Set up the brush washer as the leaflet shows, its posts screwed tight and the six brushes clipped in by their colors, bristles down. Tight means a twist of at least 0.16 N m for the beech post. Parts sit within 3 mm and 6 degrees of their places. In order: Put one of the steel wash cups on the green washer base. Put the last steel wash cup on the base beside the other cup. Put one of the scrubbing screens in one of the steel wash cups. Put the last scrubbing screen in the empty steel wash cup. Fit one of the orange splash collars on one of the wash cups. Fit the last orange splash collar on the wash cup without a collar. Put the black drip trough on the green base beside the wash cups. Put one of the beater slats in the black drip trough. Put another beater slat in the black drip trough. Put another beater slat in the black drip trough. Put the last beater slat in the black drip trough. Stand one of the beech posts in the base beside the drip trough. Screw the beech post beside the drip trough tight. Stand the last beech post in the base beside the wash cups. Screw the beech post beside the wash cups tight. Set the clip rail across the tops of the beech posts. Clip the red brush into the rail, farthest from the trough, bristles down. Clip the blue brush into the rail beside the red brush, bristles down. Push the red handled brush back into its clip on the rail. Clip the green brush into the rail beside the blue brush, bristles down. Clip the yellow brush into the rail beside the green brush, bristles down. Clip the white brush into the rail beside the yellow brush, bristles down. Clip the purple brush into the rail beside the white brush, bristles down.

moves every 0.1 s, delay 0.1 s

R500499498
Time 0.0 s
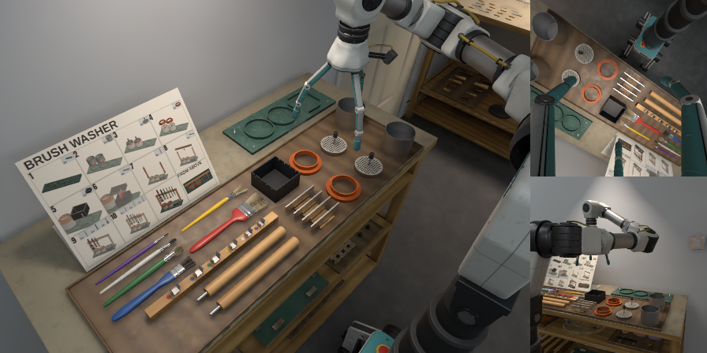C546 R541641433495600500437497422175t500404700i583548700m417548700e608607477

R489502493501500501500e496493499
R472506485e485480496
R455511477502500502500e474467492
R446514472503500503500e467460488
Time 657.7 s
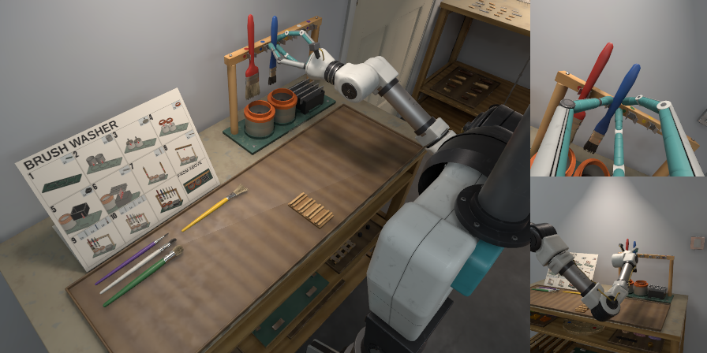C546 R509641517432504573573499568016t500482699i511507698m489507698e629672419

R500498498500500501500
R500498497501500502500
R498497498501499502500
R497497499502499502500
R496497500
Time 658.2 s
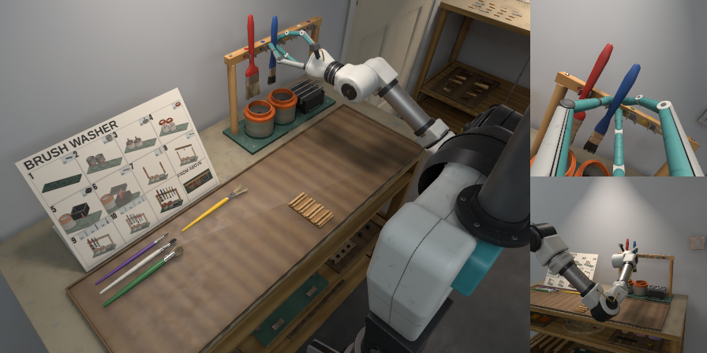C546 R509641517431502573573500569016t500482699i511507698m489507698e629672419

R495498501
R495498502501499501500
R495498502
R496498503
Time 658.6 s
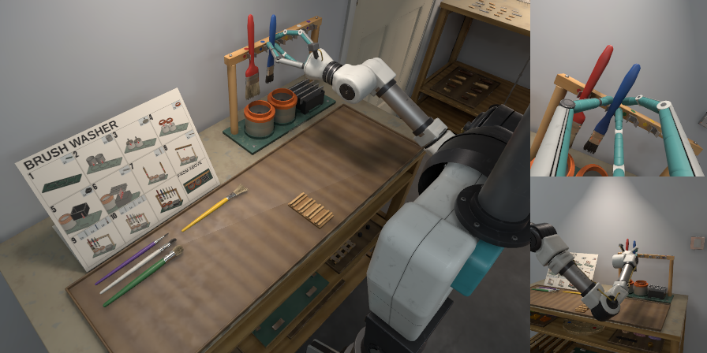C546 R507641518431501572572500569016t500482699i511507698m489507698e628672420

R496498502
R497497501
hold
hold
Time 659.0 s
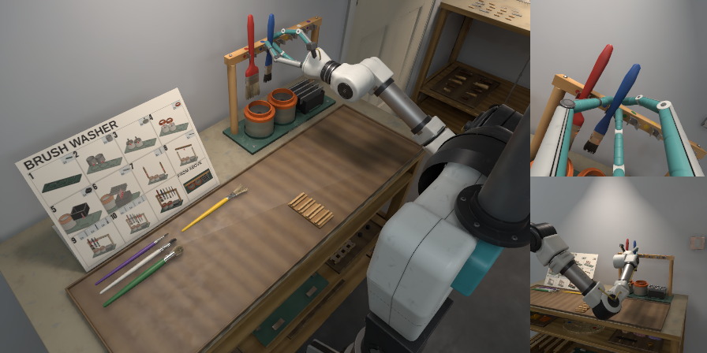C546 R506641519430500572572500570016t500482699i511507698m489507697e628671421

hold
hold
hold
hold
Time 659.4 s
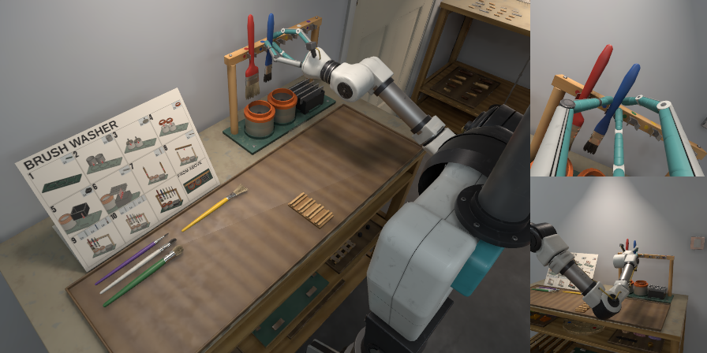C546 R506641519430500572572500570016t500482699i511507698m489507697e628671421

hold
hold
R499499500
R499500501500499500500
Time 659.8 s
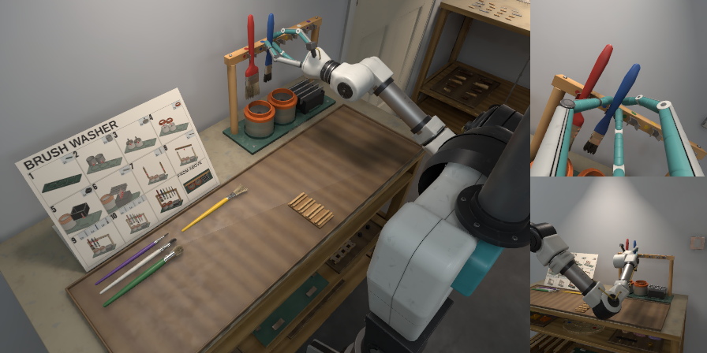C546 R506641519430500572572500570016t500482699i511507698m489507697e628671421

R498500502
R497500503t500511496m498494500
R496500504501499500500
R500499498500500500500
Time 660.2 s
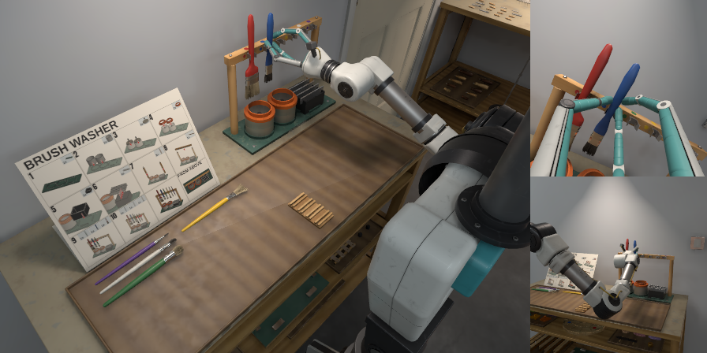C546 R506641520430500571571500570015t500482699i511506698m490506696e628670422

hold
R500500498500500500500t500511498i494497498m504498500
hold
hold
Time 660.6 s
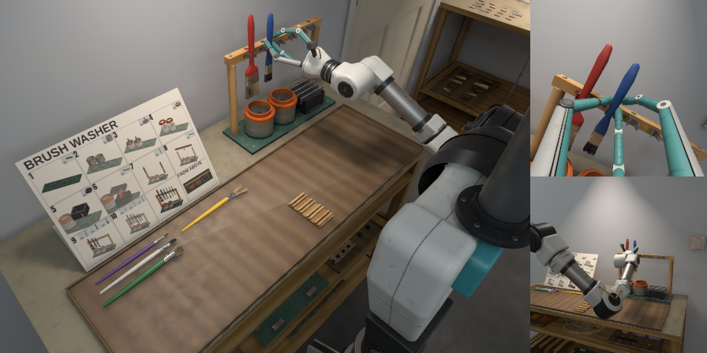C546 R506641519430500571571500570015t500482699i511506698m490506697e628670422

hold
R500498499501499501500t500509497i496493498m503494498
R501496497
R502495497
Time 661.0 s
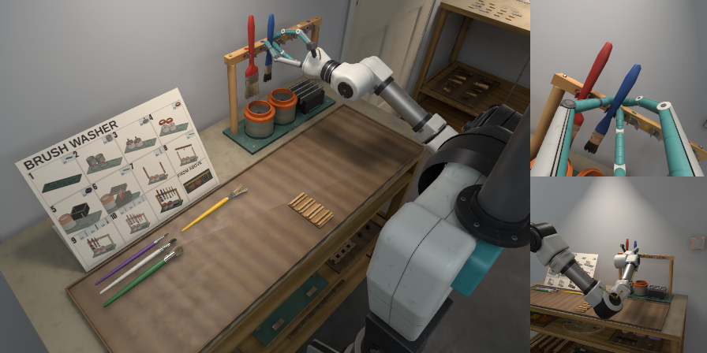C546 R506641520429500571571500571014t500483699i509508698m491508698e629669422

R502495498500499501500
R501495498500499501500i498493498m502494498
hold
hold
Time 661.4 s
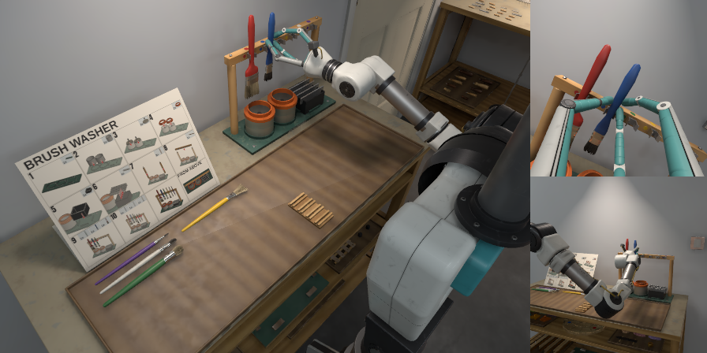C546 R506640520429499570570501571014t500483699i509508698m491507697e630668423

hold
R499498499
R498498499
R497498501
R497498501
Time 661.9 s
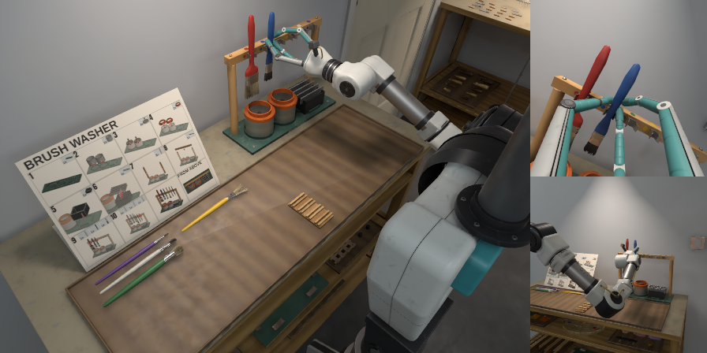C546 R506640520428499570570501572014t500483699i509507698m491507697e631668423

R497498502
R497499502i499493499m501493499
R497499502
R497499502
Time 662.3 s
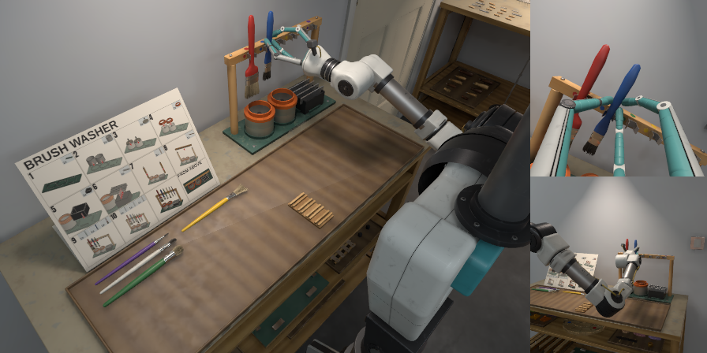C546 R505640521428499570570501572014t500482699i509507698m491507697e630667424

R497499501
R497498501
hold
R498499500
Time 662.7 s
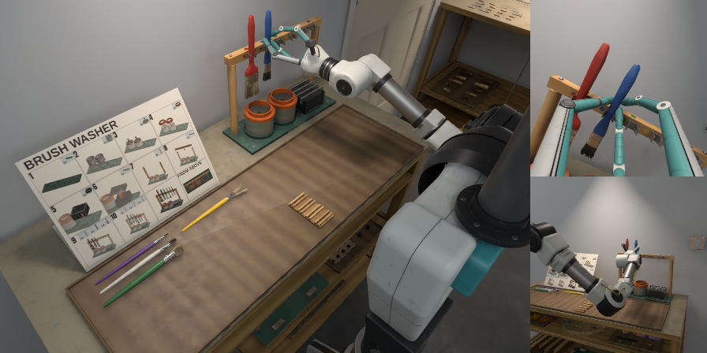C546 R504640522428499570570501572014t500482699i509507698m491507697e629667425

R498499500
R500498498
R500498498
hold
Rt500510497i500493499m501494499
hold
